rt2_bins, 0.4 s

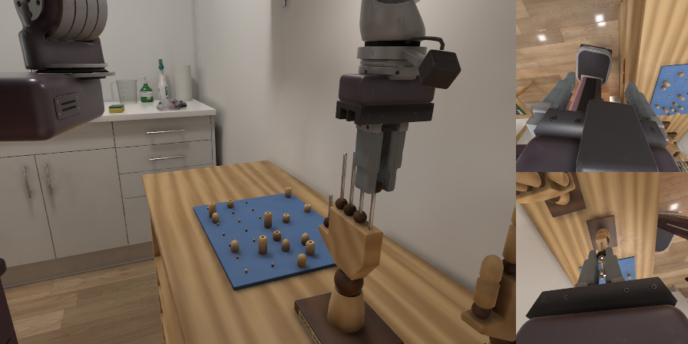R -174 -621 256, 1 1 -100, -24 97 1, 16. L 346 -48 276, 0 0 -100, 0 -100 0, 94. Base. Camera -555 -450 394, 95 -7 -31, -8 -100 0

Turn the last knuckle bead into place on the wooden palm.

0 129 127 94 128 128 128 254 128 128 128 128 128 128 0 128 128 128
